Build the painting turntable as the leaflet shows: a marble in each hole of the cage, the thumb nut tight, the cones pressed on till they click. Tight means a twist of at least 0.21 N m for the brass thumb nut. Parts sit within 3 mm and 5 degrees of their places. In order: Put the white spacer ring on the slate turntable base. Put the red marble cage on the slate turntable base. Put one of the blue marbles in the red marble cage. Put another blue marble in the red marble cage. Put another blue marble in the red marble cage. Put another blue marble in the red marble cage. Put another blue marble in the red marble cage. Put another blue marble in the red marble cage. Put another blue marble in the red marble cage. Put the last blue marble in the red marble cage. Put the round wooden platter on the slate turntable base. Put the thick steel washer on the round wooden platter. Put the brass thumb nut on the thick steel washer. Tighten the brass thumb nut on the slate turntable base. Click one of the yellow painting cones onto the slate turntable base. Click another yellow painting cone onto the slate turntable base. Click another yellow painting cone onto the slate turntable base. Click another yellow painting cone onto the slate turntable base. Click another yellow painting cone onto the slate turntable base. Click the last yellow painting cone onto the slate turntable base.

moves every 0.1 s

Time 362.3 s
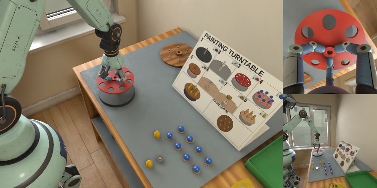C549 R465683431500600500430500571026t500479632i518510632m482510632e435549392

hold
hold
R499506501499500500500
R498512501498500500500i487494491
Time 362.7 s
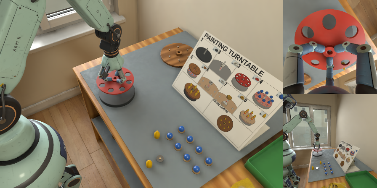C549 R465684431500600499430501571026t500479632i518510632m482510632e435550392

R498513501
R499511501
R500511500
R500510500
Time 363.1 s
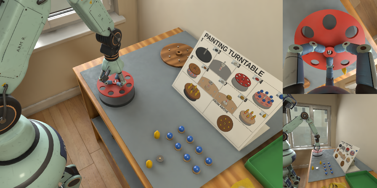C549 R464690431500600498430501571026t500479632i518510632m482510632e437553395

R500506500
R499503500
hold
hold
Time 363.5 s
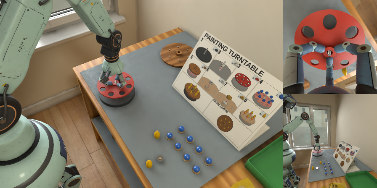C549 R464691431500600498430501571026t500479632i518510632m482510632e438554396

R500508500
R500516500
R499518500
R499515500
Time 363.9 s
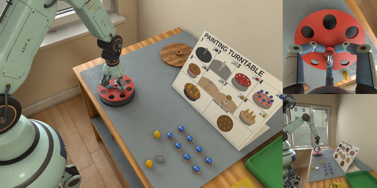C549 R464698431500600498430501571026t500479632i518510632m482510632e440558399

R499513499
R499509499
R499505500
hold
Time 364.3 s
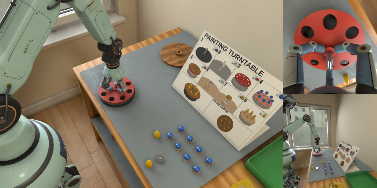C549 R464700431500600498430501571026t500479632i518510631m482509631e441560400

hold
R499503499500499500500t500505497i493497496m507497497
R499502499500498500500t500501500i499500500m501500500
R499502500499498500500t500498500i502501500m498501500
Rt500496500i504502500m497502500
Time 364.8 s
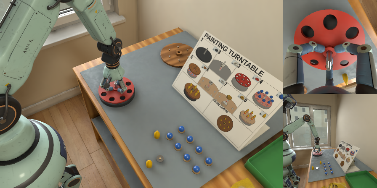C549 R464700431501600498428502570027t500478632i518511631m481510631e441560400

Rt500493501i506503501m495504501
R500499500t500493502i507504502m494505502
R500490500t500494502i507504502m494506503
R501480501m495504502
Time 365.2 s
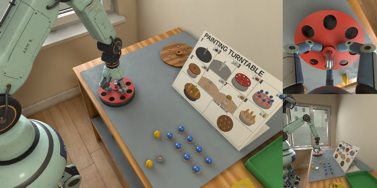C549 R464699431500600498428502569042t500470633i525514633m475514632e440559400

R501475501t500498500i499499499m502500499
R500478500t500504498i490495495m510494495
R500487500t500501499i497498498m503498498
R501496500t500507497i492495496m508495496
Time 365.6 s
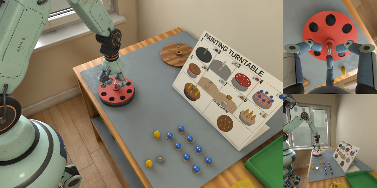C549 R464690431501600498428502569035t500471632i520512630m480512630e437553396

Rt500500501i504503503m496502503
R500500500
Ri506504503m494503503
Rt500493506i508504507m492505507
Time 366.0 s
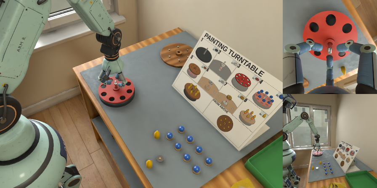C549 R465690431501600498428502569039t500472633i523514632m477513633e437553396

Rt500482512i521512514m479512514
Rt500464514i532518514m468518514
Rt500456508i535520508m465520508
Rm476514501
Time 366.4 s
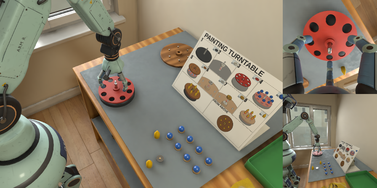C549 R465690431501600498428502569112t500436649i555532648m445532649e437553396

Rt500482498i516509498m484509498
Rt500494498
hold
R502500498t500505500i495497500m505497500
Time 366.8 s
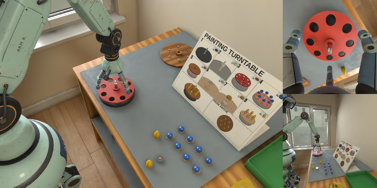C549 R465690431500600498428502569142t500418647i570541647m429541647e437553396

R512500490500498500500t500515500i490494500m510494500
R523499480501496500500t500513500i490494500m510495500
R533499470501493501500t500509499i491495499m509495499
R537499464500491500500t500505499i491495499m509495499
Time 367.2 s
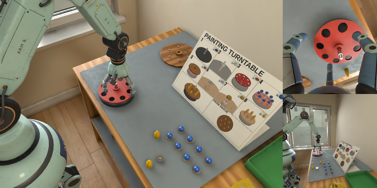C549 R473690423500600499424501565119t500433647i558534647m441534647e442553391

R538499460500490500500t500504500i490495500m509495500
R537499460500490500500t500505500i490494500m510494500
R538500459500489500500t500506500i489494500m511494500
R536500460500489500500t500508500i490494500m510494500
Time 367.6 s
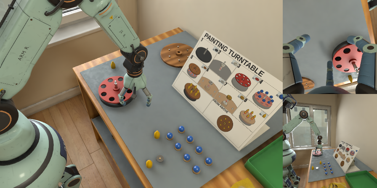C549 R489689405499600499415500552096t500439647i546527647m453527647e451553380

R535500459500489499500t500509500i490494500m510494500
R534500459500489499500t500509500i490494500m510494500
R534499460500489500500t500508500i490494500m510494500
R536498462500489500500t500509500i490494500m511494500
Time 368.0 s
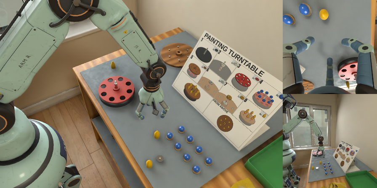C549 R502689389500600500408500539073t500449647i536521647m464521647e458555370

R537499463499490499500t500512500i490494500m511494500
R536502465499491499500t500512500i491495500m510495500
R530506472500493499500t500512500i496497500m505497500
R521509481500496500500t500512500i497498500m503498500
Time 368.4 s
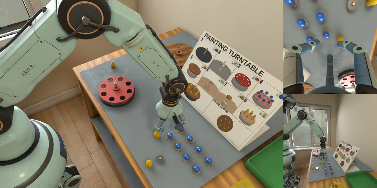C549 R518689373500600500403500525046t500463647i524514647m476514647e465560361

R511506491t500503499i495497498m505497498
R503502498500499499500t500509497i485491494m515491494
Rt500504499i496498499m504498499
Rt500512497i490494495m510494495
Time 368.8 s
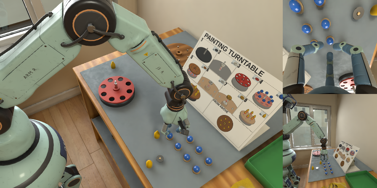C549 R522692370500600500402500522023t500475645i514508643m486508643e467562360

R500501500t500498501i504503502m495503502
R500508501t500498502i508505503m492505503
R499516501
R499519501t500499501
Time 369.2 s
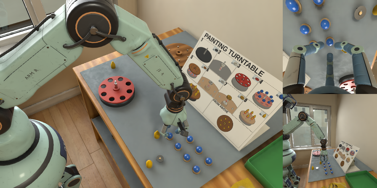C549 R522694370500600500402500522030t500475646i519511645m482511645e468564360

R500519501i502501501
R500516501
R500512501
hold
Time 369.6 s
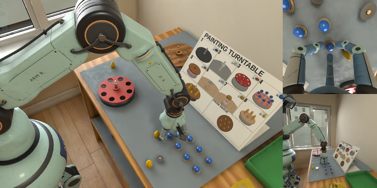C549 R522702370500600500402500522035t500475646i522513647m478513646e471569361

R500502500
R500500500499500500500t500505500i495497500m504497500
hold
Rt500505500i495497500
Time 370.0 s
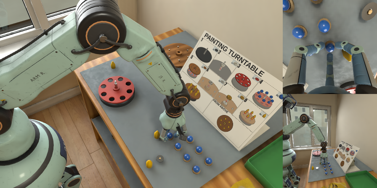C549 R522702370500600499402500522028t500478646i519511647m481511646e472569361

Rt500505500i495497500m504498500
Rt500505500i495497500m504498500
Rt500499500i499500499m504498500
Rt500499500m504498500
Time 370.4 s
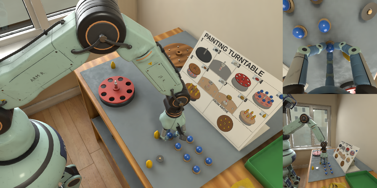C549 R522702370500600499402500522022t500481647i516510648m484509647e471569361

Rt500505498i494496497m503498498
R499499500t500510497i489493496m507496496
R499493500t500510496i488493495m508495495
R500486500i489493495m509495495
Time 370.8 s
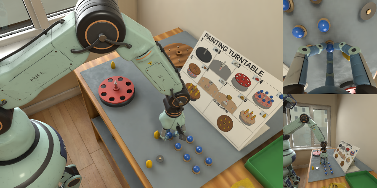C549 R521702370500600499402500522019t500482647i515510647m485508646e471568361

R500482499
R500482499i490492495
R501489500
hold
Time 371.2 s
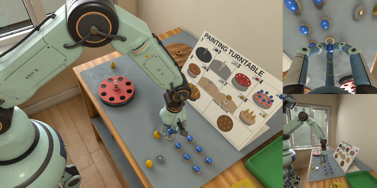C549 R522695370500600499402500522019t500482647i515510647m486508646e468564361

R500500500
hold
R499498501
R493490509
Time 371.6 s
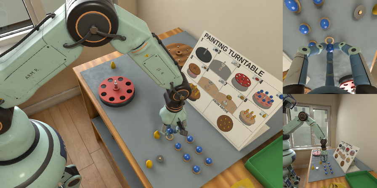C549 R521694371500600499402500522019t500482647i515509647m486508646e468564361

R486482519
R478480530
R473483538
R472486542
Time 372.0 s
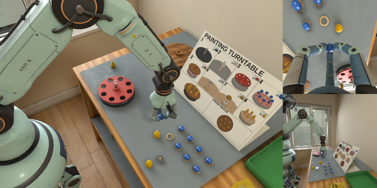C549 R511686385500600499402501522019t500482647i515509647m486508646e460556367

R472488542t500510496i488491494m509494495
R470489541t500508496i490492494m508495496
R469489540t500509496i489491494m509495496
R470490538
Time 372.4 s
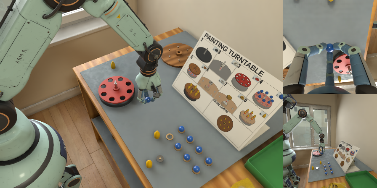C549 R499681403501600499402501522019t500482647i515509647m486508646e451551375

R471491538t500510496i488491494m510494495
R470493539501500501500t500509496i490492494m509495495
R468493540i490492495m508495496
R466495538i490492494
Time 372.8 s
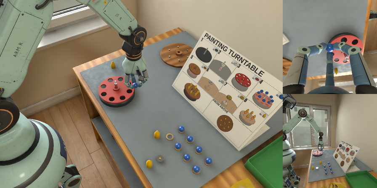C549 R487678418500600499402500522019t500482647i515509647m486508646e443549383

R464497537
R463501536t500510496i489491494m509495495
R463504535t500509496i490492495m508495496
R462509532t500510496i489491494m509495495
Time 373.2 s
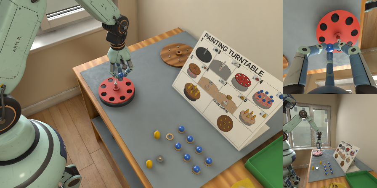C549 R470678436500600499402500522019t500482647i515509647m486508646e436549391

R462516528t500509496i490492494m508495496
R468526521t500510495i489491493m509494495
R479532513t500509496i489492494m508495496
R489528506t500510496i488491494m510494495
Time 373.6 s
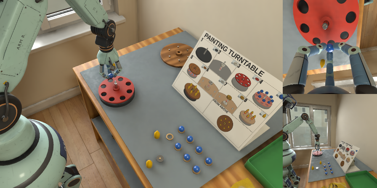C549 R458690444500600499402500522019t500482647i515509647m486508646e433555401

R496520501t500512495i487491493m511493494
R500513499t500511495i488491493m510494495
R501510499t500509496i490492495m508495496
R500505500
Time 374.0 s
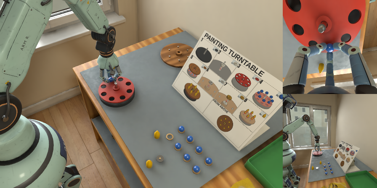C549 R457696444500600500402500522019t500482647i515509647m486508646e434559404

R500502500
hold
hold
hold
R499501500t500511495i488491493m510494495
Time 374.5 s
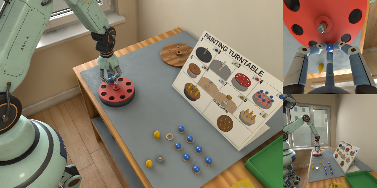C549 R457696444500600500402500522019t500482647i515509647m486508646e434559404

Rt500510495
R499501500500499500500t500503498i496497498m503498498
R500501500500498500500t500499500i501501500m499501500
Rt500497500i503502500m497502500
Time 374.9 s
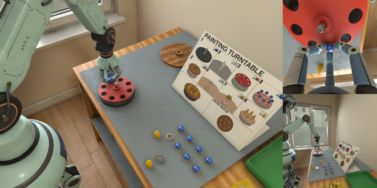C549 R457696444500600500402500521020t500482647i515509647m485508646e434560405

R500497500t500495500i504502500m496502500
R501485499t500494500i507503499m494503500
R503472496t500496500i504502499m496502500
R511464488
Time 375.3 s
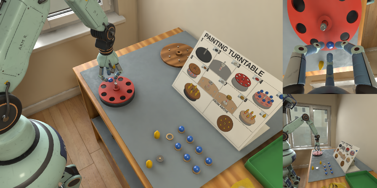C549 R457692444500600500402500520031t500476647i521512647m480511646e433555401

R520462480
R528470472
R534481468
R538489466m499501500
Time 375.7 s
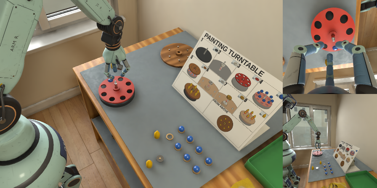C549 R469677432500600500402500520033t500475647i522512646m479512646e434547389

R541494466
R540498467
R540501466499499499500
R539504467
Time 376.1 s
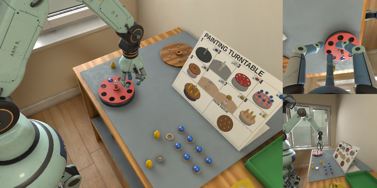C549 R484675419499600500402499520034t500475647i522512646m478513646e442547381

R539506468
R540508469500500500500
R540509469
R540510469
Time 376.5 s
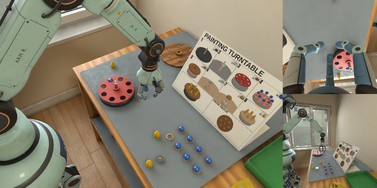C549 R503679403499600500402499519034t500475647i522512646m478513646e452552375

R541511468
R539511469
R539511470
R539512471
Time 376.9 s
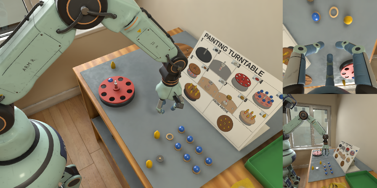C549 R521684389499600500402499519034t500475647i522512646m478513646e463560369

R538515471
R530517477
R521516485
R511510493
